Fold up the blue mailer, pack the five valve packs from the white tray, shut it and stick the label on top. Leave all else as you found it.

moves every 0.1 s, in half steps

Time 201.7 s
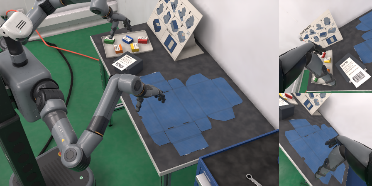C545 R504781517500600500578500563096t517487622i529606624m506607625r482607621e434773439 L469760625501600501423501437096t517513622i529394623m506393625r482393621e373732650

hold
R500496500 L500496500
R500484500e500486500 L500484500e500486500
R500470500e500470500 L500470500e500470500
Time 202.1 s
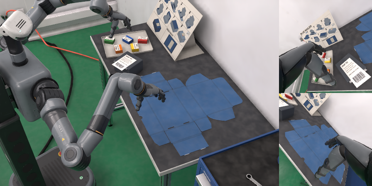C545 R504778517500600500578500563096t517487622i529606624m506607625r482607621e434772439 L470758625501600501423501437096t517513622i529394623m506393625r482393621e373731650

R500458500e500460500 L498458499e500458500
R498450499e502454501 L498450499e501454498
R498448499e502454501 L500448500e501454498
R500454500e502456501 L500454500e500456500
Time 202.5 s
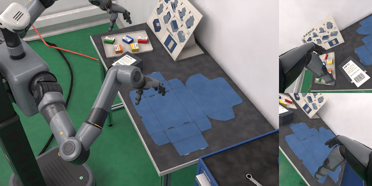C545 R504768517500600500578500563096t517487622i529606624m506607625r482607621e435763439 L469747625501600501423501437096t517513622i529394623m506393625r482393621e373721650

R500454500e502456501 L500456500e500456500
R500458500e500458500 L500458500e500458500
R500460500e500458500 L499460502e500458500
R500460500e500458500 L500460500e500458500
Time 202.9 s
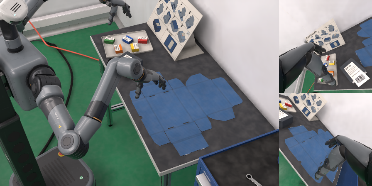C545 R504758517500600500578500563096t517487622i529606624m506607625r482607621e435753439 L469738625501600501423501437096t517513622i529394623m506393625r482393621e373712650

R500460500e500458500 L500460500e500460500
R500460500e500460500 L500460500e500462500
R500460500e500462500 L498460499e500460500
R497466501e496464498 L498466499e499462502
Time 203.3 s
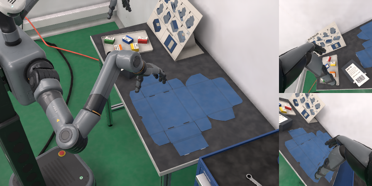C545 R504750517500600500578500563096t517487622i529606624m506607625r482607621e435745439 L469729625501600501423501437096t517513622i529394623m506393625r482393621e373703650

R497480501e495470497 L499480502e498472504
hold
L500500500
hold
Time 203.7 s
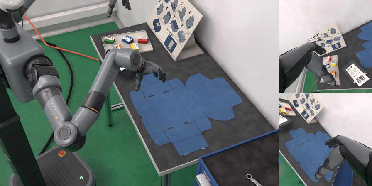C545 R504748517500600500578500563096t517487622i529606623m506607625r482607621e434741439 L469728625501600501423501437096t517513622i529394623m506393625r482393621e373700650

hold
hold
R500498500 B500500499
B500500492
B500500482
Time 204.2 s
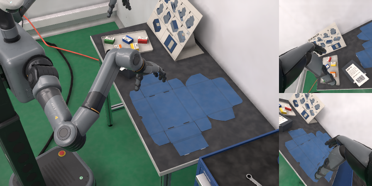C545 R504748516500600500578500563096t517487622i529606623m506607625r482607621e434741438 L470728624501600501422501437096t517513622i529394623m506393625r482393621e373700650

B500500470
R500500496 L502498496 B500500461
B500500452
R500500496 L500498496 B500500444
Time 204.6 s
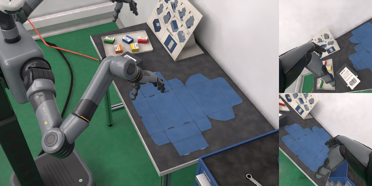C545 R501748500500600500584500554096t517487622i529606623m506607625r482607621e423741430 L479728611501600501416501446096t517513622i529394623m506393625r482393621e386700647

B500500437
L501500498 B500500431
R498498499 B500500426
B500500423
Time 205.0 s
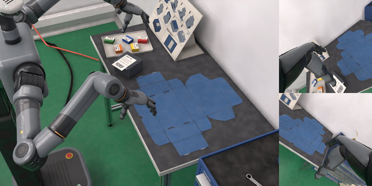C545 R491748470500600500594500535096t517487622i529606623m506607625r482607621e400741418 L492728584501600500407501464096t517513622i529394623m506393625r482393621e408700638

R498500499 B500500420
R498500499 L498498499 B500500419
B500500419
B500500421
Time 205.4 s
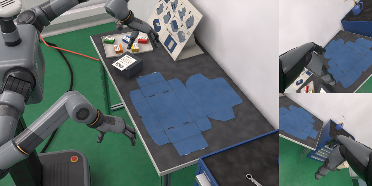C545 R471748439500600500599500512096t517487622i529606623m506607625r482607621e370741411 L500727549501600500401501488096t517513622i529394623m506393625r482393621e431699622

B500500425
L499500502 B500500430
B500500435
B500500443
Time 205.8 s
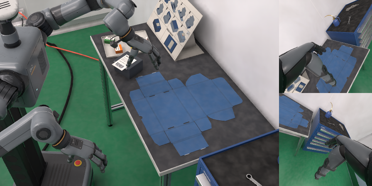C545 R448748416500600500600500491096t517487622i529606623m506607625r482607621e343741410 L499728517501600500400501509096t517513622i529394623m506393625r482393621e448699603

B500500451
R501498503 L501500503 B500500461
L500500504 B500500471
B500500481
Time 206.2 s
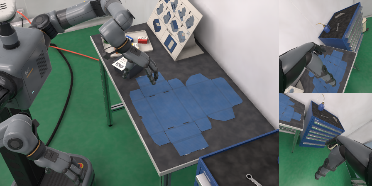C545 R432748405500600500598500478096t517487622i529606623m506607625r482607621e328741412 L496728500501600500402501521096t517513622i529394623m506393625r482393621e455699591

R503500504 B500500490
L503500504
B500500499
B500500498
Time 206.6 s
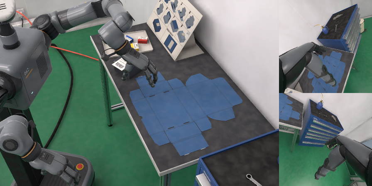C545 R430748404500600500597500476096t517487622i529606623m506607625r482607621e325741413 L495728497501600500403501523096t517513622i529394623m506393625r482393621e457700589

B500500495
B500500493
R500500500 B500500491
B500500490
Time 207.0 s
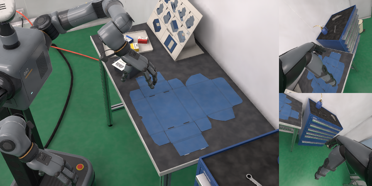C545 R428748403500600500597500475096t517487622i529606623m506607625r482607621e323741413 L494728495501600500403501525096t517513622i529394623m506393625r482393621e457700588

B500500489
B500500489
B500500488
B500500486
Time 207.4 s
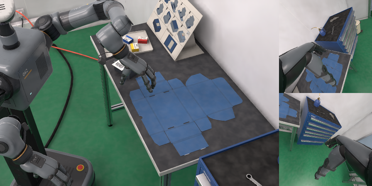C545 R423748401500600500596500471096t517487622i529606623m506607625r482607621e319741414 L493728490501600500404501528096t517513622i529394623m506393625r482393621e459700584

B500500485
B500500484
B500500484
B500500483
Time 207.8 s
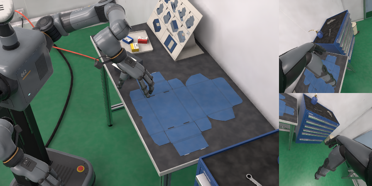C545 R417748397500600500594500467096t517487622i529606623m506607625r482607621e314741416 L491728484501600500406501533096t517513622i529394623m506393625r482393621e461700579

B500500483
B500500482
B500500482
B500500482
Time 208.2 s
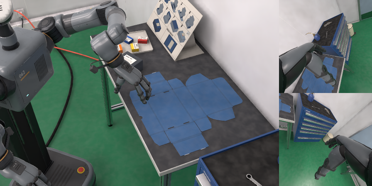C545 R409748394500600500592500462096t517487622i529606623m506607625r482607621e307741418 L488728476501600500407501538096t517513622i529394623m506393625r482393621e464700573

B500500483
B500500483
B500500483
B500500483
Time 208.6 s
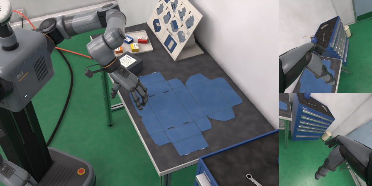C545 R402748392500600500590500457096t517487622i529606623m506607625r482607621e301741421 L485728469501600500410501543096t517513622i529394623m506393625r482393621e465700567

B500500484
B500500485
B500500486
B500500487
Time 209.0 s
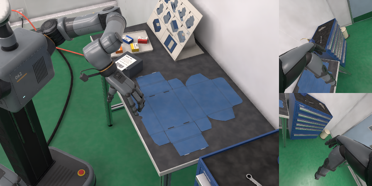C545 R395748389500600500588500453096t517487622i529606623m506607625r482607621e296741424 L481728463501600500412501547096t517513622i529394623m506393625r482393621e467700562

B500500488
B500500489
B500500490
B500500492
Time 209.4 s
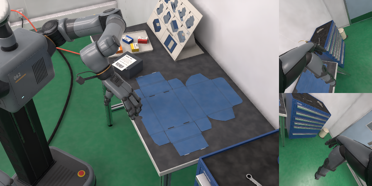C545 R390748388500600500587500450096t517487622i529606623m506607625r482607621e292741426 L479728459501600500413501550096t517513622i529394623m506393625r482393621e468700558

B500500494
B500500495
B500500496
hold
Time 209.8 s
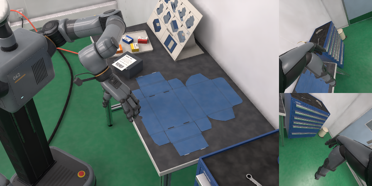C545 R388748388500600500586500448096t517487622i529606623m506607625r482607621e290741427 L478728457501600500414501551096t517513622i529394623m506393625r482393621e468700556

B500500499
hold
hold
hold
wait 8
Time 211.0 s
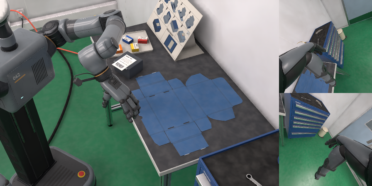C545 R387748387500600500586500448096t517487622i529606623m506607625r482607621e290741427 L477728457501600500414501551096t517513622i529394623m506393625r482393621e468700556

hold
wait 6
B504500500
B515500500
B530500500
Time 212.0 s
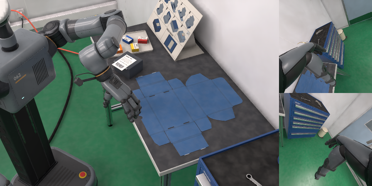C545 R390747386501600500586499448096t517487622i529606623m506607625r482607621e292741425 L479727456502600499414502551096t517513622i529394623m506393625r482393621e470700555

B544500500
B553500500
B557500500
B558500499
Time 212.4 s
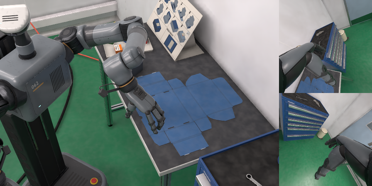C545 R412748373500600500586500448096t517487622i529606623m506607625r482607621e311741414 L502728442501600500414501551096t517513622i529394623m506393625r482393621e489700544

B554500499
B545500499
B534500500
B519500500
